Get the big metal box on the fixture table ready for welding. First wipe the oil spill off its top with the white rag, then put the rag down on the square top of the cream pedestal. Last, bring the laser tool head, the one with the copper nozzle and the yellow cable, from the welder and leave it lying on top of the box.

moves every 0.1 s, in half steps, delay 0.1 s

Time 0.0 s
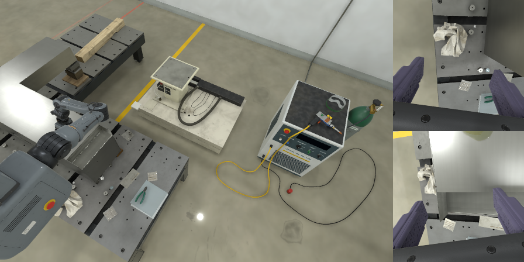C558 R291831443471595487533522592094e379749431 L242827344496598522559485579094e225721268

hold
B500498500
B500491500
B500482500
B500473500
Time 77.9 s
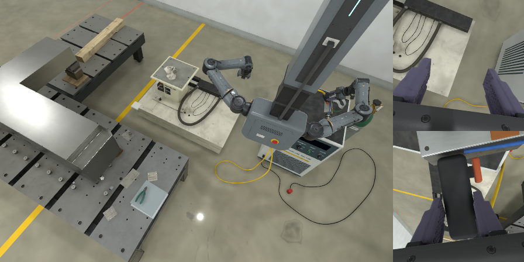C558 R791819547464586535484531406042e779754457 L619820595515584553596500474076e540754545

B498515534
B497518540
B497521546
B496524552
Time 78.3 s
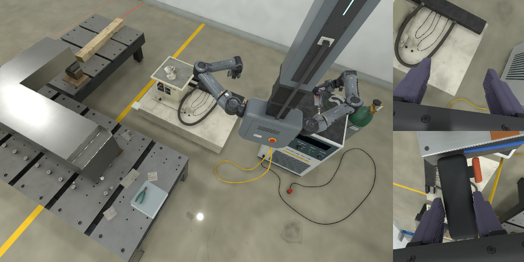C558 R772819565460586531494531405042e771754472 L595820594509584554599500485076e524754535

B495526558
B495528563
B495530567
B494532570
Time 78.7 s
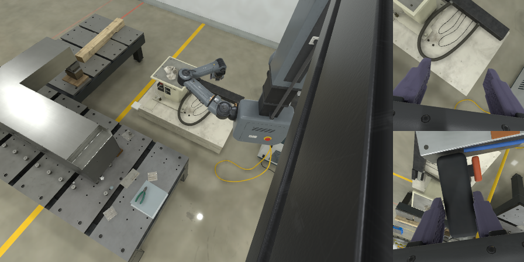C558 R735819590455586522512531406042e752754497 L556820585498584555600500503076e498754515

B494533574
B493534577
B493536579
B493537581
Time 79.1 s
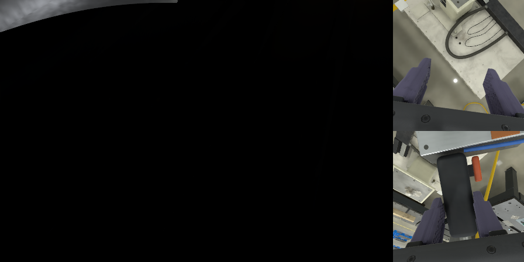C558 R683819610451586512533531411042e722754524 L510820564486584553596500526076e470754483

B493537582
B493536582
B493536581
R503490501499502504500 B493536580
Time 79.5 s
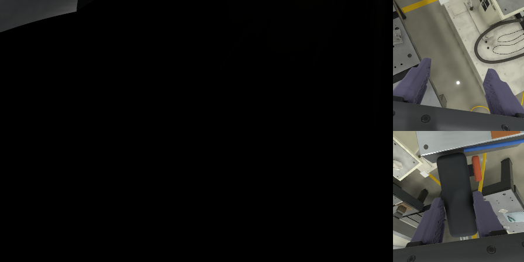C558 R623819618450586499555531422042e682754544 L467820530473584548587500550076e449754442

B493535579
B493534577
B494533573
R505490502500502500500 B495532569
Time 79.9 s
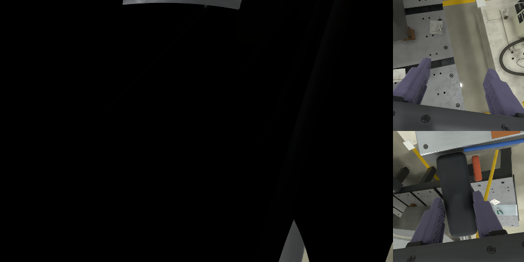C558 R565819611450586487571532438042e641754554 L436820488462584540572500569076e439754397

B495530566
R501488502 B495527561
B495525556
B496523550
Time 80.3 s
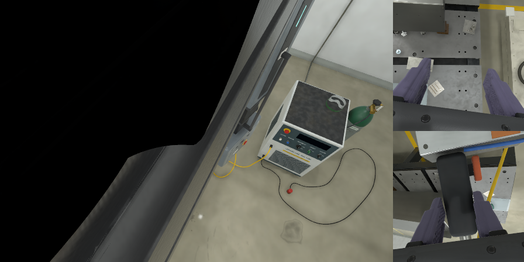C558 R520819595454586478583532453042e605754554 L418820449455584532557500582076e439754359

B497520545
B498517539
B498514532
B498511525
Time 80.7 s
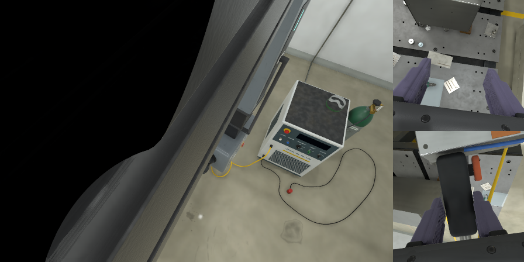C558 R493819580458586472588532464042e581754550 L411820421451584525546500589076e444754334

R501490504497502499500 B499508518
B500505511
hold
B502498503
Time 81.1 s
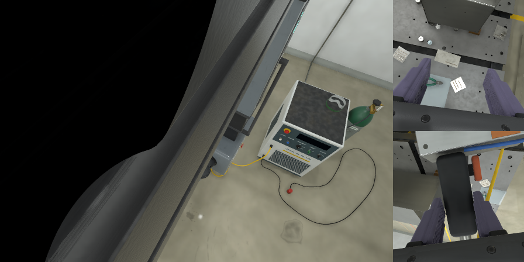C558 R483819573460586470590531469042e570754547 L409820411450584523541500591076e447754323

B506494508
B510489515
B514485522
B518481527
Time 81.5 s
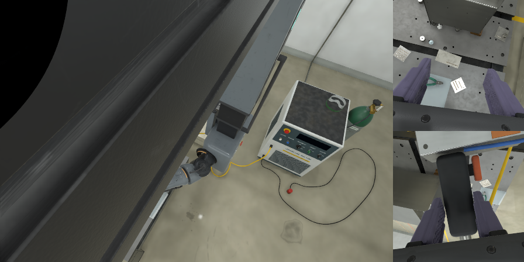C558 R477819575461587469591531472042e566754550 L408820410449584521538500592076e448754324

B522478532
B526474537
B529471543
B532468547
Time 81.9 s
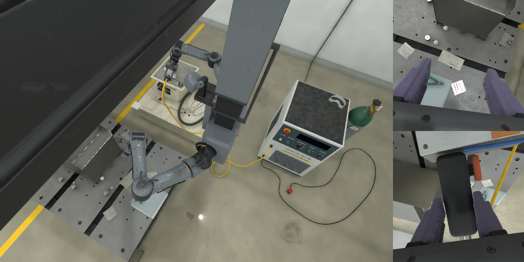C558 R456819579465586464593531481042e548754563 L405820408447584516528500596076e454754326

B535465551
B539462556
B542459560
B544457563
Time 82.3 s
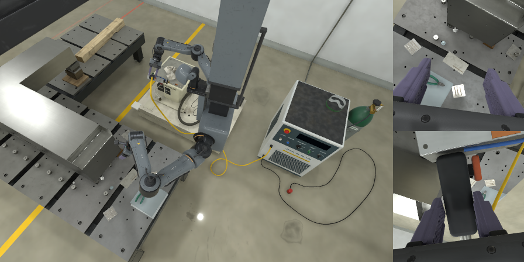C558 R423819581471587459595530497042e518754580 L400820404446584507512500599076e462754331

B545456565
B547454568
B549452570
B551451572
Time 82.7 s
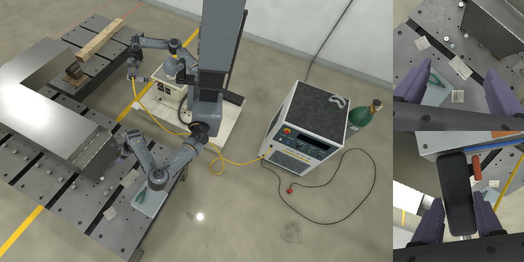C558 R381819577480587454594530517042e475754594 L396820399445584495491500600076e471754339

B552451573
B552451574
B552451574
B552450574
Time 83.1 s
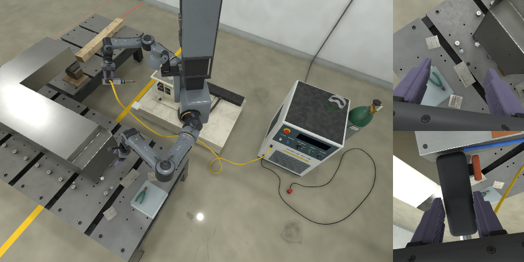C558 R337819561491587451587531538042e425754600 L392820391448584483469500595076e478754350

B552451573
B551452572
B549453571
B547454569
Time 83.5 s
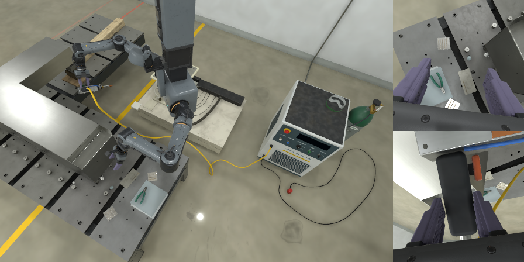C558 R298819537502586450577531556042e375754594 L390820383453584472448500586076e483754363

B546455565
B544457562
B541460559
B538463556
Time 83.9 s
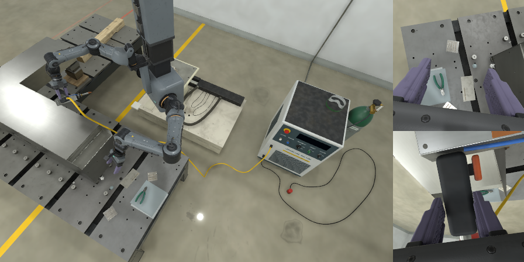C558 R269819508512586451564531571042e332754579 L390820376459584463432500574076e485754375

B535465551
B532468547
B529471542
B525474537
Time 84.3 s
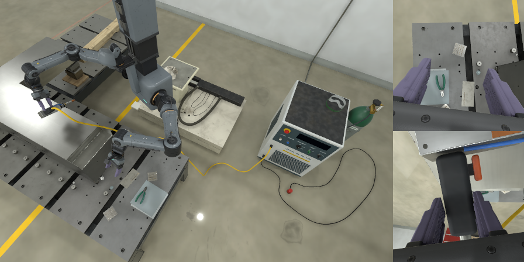C558 R252819482520586454552531580042e301754561 L391820370466584457422500562076e485754385

B521478531
B517482526
B514486520
B510489515
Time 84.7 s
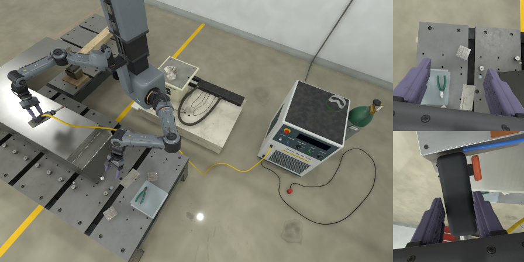C558 R243819466524586456544531584042e284754548 L392820367470584454416500555076e484754391

B506493509
R498494501497504499490
R505516502502500499468
hold
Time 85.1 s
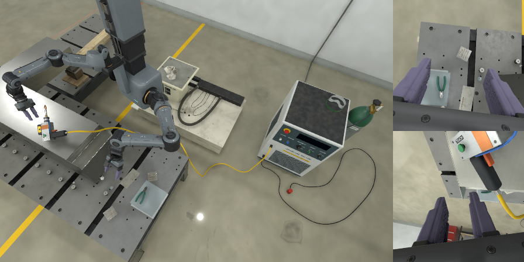C558 R240818461525586455544531584032e278753544 L391820366471584453415500553076e484754393

hold
hold
hold
hold
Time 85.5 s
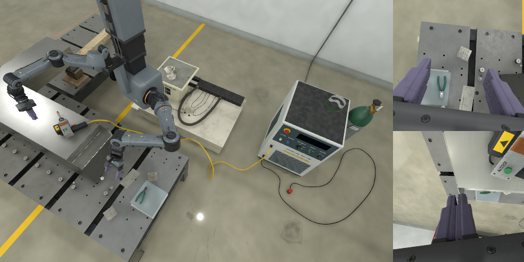C558 R241819461525586456543531585000e278754544 L392820366471584454415500553076e484754393

hold
hold
hold
hold
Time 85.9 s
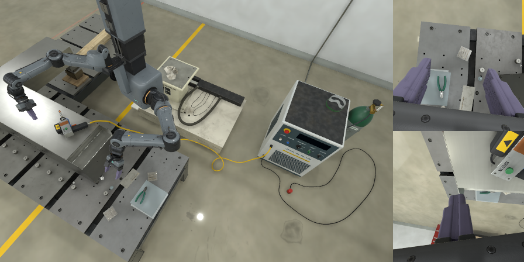C558 R241819461525586456543531585000e278754544 L392820366471584453415500553076e484754393

L500500500
hold
hold
hold
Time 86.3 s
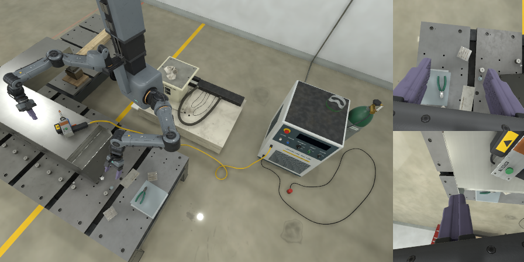C558 R241819461525586456543531585000e278754544 L392820366471584453415500553076e484754393

hold
hold
hold
hold
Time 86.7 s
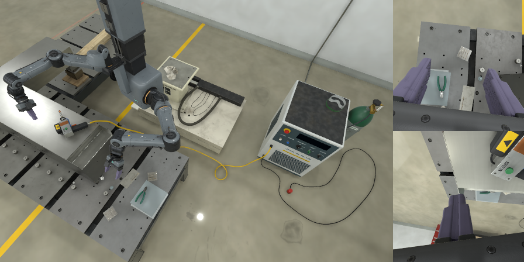C558 R241819461525586456543531585000e278754544 L392820366471584453415500553076e484754393

hold
hold
hold
hold
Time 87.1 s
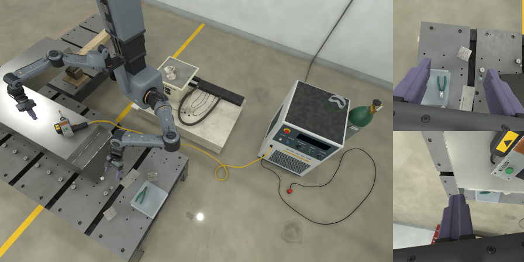C558 R241819461525586456543531585000e278754544 L392820366471584453415500553076e484754393

hold
hold
hold
hold
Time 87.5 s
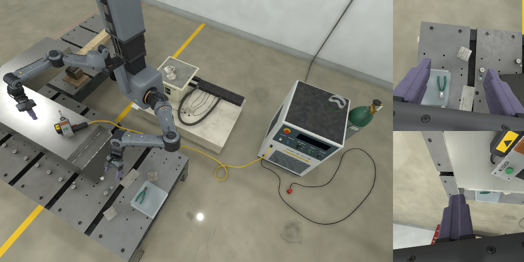C558 R241819461525586456543531585000e278754544 L392820366471584453415500553076e484754393

hold
hold
hold
hold
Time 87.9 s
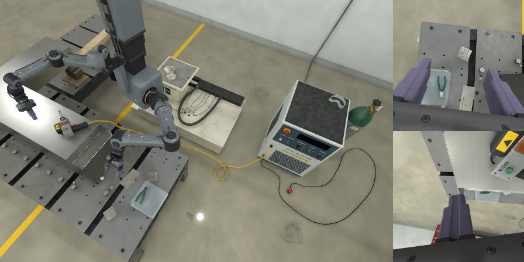C558 R241819461525586456543531585000e278754544 L392820366471584453415500553076e484754393

hold
hold
hold
hold
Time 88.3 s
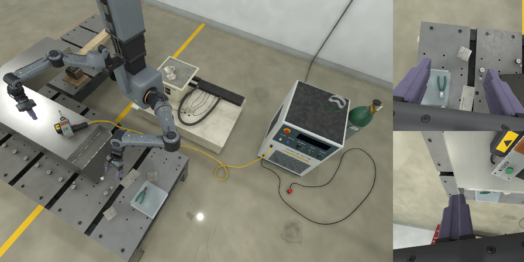C558 R241819461525586456543531585000e278754544 L392820366471584453415500553076e484754393

hold
R515508506501494504514
R529516511503486508518
R544524517506480513500
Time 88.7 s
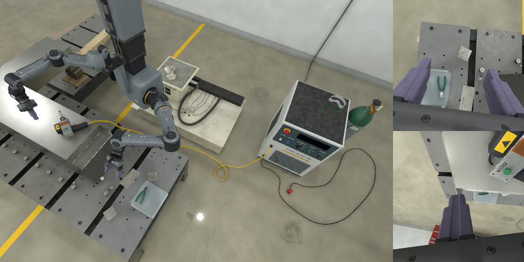C558 R243820462525587458540531586000e278754545 L392820366471584453415500553076e484754393

R553528520508476516529
R558530522508474516500
R559532524510472516518
R558532522510472516500
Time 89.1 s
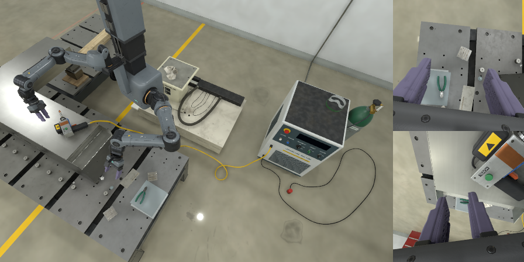C558 R255826467521592467519529594036e278755553 L392820366471584454415500553076e484754393

R558532522508472516511
R558532522508472516500
R558532522508472516511
R558532520510472516500e501498508
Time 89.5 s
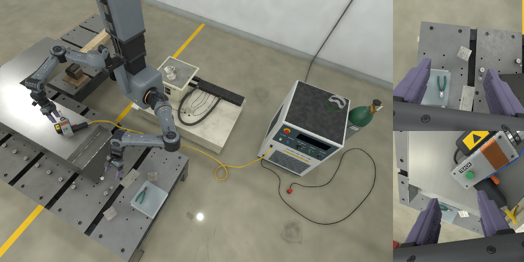C558 R268834472514596477495524597059e278756558 L392820366471584454415500553076e484754393

R556534521510472516508e501496502
R549536519508472516500e499500498
R543542519508472516503e498504494
R535550516510472516500e496508482
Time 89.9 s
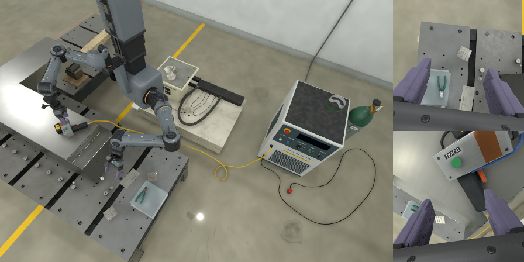C558 R279842477506599485471516594075e278756559 L392820366471584453415500553076e484754393

R525556512508474516500e497508478
R517560511508474516500
R510558511507474514500
R506548506506478511500
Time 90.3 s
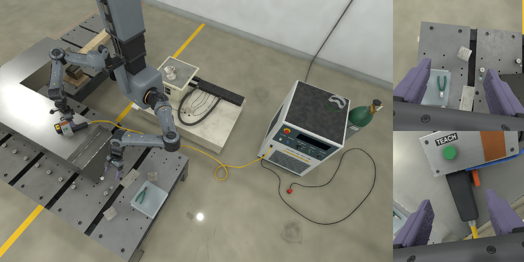C558 R284854480496600492451505587075e278758554 L392820366471584454415500553076e484754393

R504534505505486509500
R501518502502494506500
R500506500
hold
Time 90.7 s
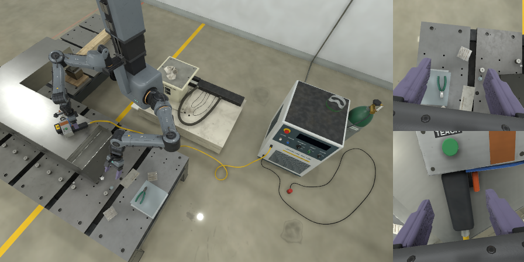C558 R285861480491599493443500582075e277761550 L392820366471584453415500553076e484754393

hold
hold
hold
R503500501
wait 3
R513516506
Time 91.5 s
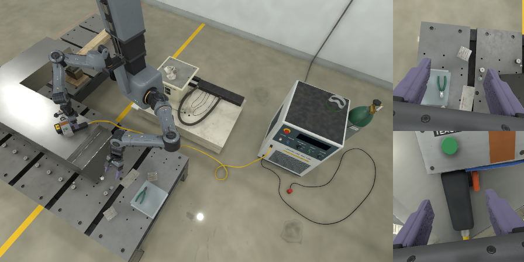C558 R285861481491599493443500582075e277761550 L392820366471584453415500553076e484754393

R523530513500502500500
R526540514500504500500
R520542510499504503500
R510540505
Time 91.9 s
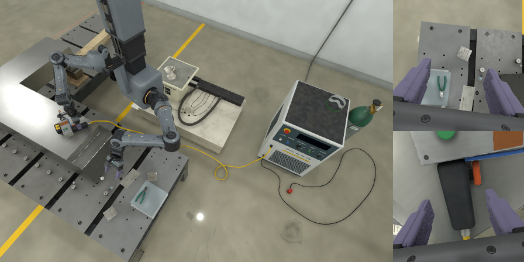C558 R289866483491599494444500583075e277764550 L392820366471584454415500553076e484754393

R503534503
R500520500
hold
hold
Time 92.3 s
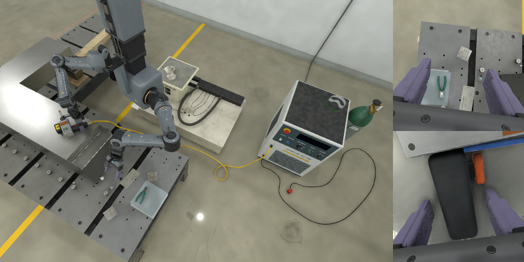C558 R290874484490599493445500583075e277767548 L392820366471584453415500553076e484754393

R502500499500500500460
R502500499500500500460
R500500500500500500460
hold
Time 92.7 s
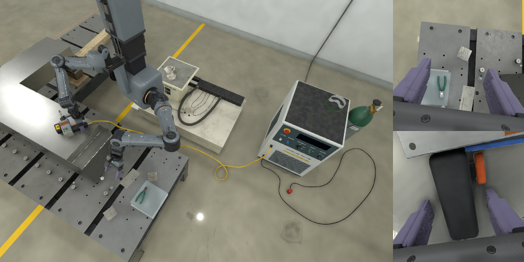C558 R291874483489599493445500583075e277767548 L392820366471584453415500553076e484754393

hold
R500500500499500498460
R500500500500500500460
R500500500500500500490
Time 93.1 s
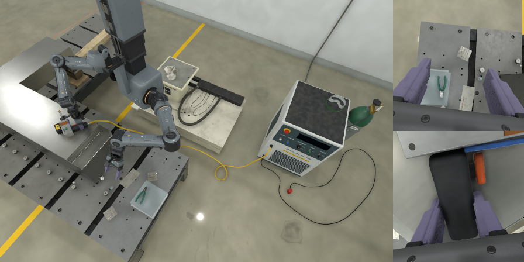C558 R291874484490599493445500583042e277767548 L392820366471584453415500553076e484754393

R500500500500502500490
R500500500500502500490
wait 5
R493486498
R487474492e501480502
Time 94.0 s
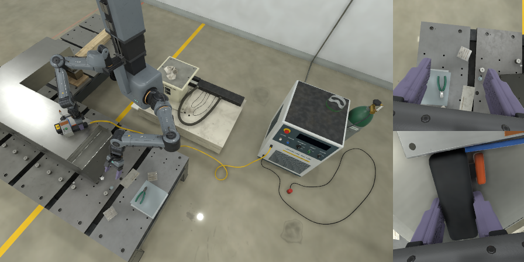C558 R291874483490599493445500583042e277767548 L392820366471584453415500553076e484754393

R475470483
R464472476
R459480474
R459486472
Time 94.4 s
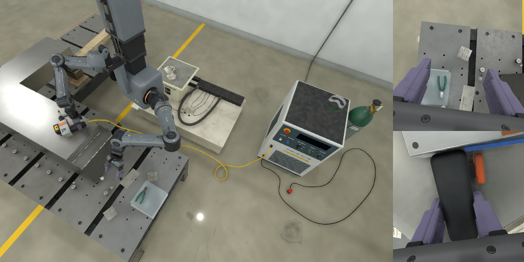C558 R287871482492599494445500584042e277765547 L392820366471584453415500553076e484754393

R464486474
R471494478
R478504484
R486518490499498503533
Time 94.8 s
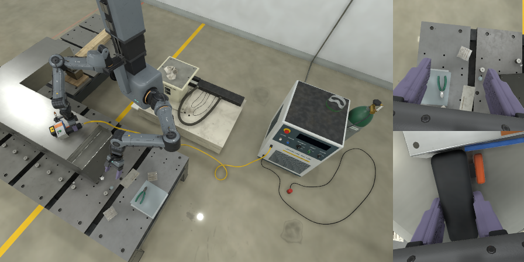C558 R281870477491599494445500584042e277765545 L392820366471584454415500553076e484754393

R492514494
hold
hold
hold
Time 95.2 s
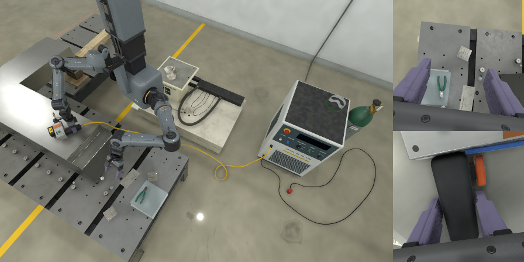C558 R279873476490599493445500584056e277766543 L392820366471584453415500553076e484754393

hold
hold
hold
R500476500
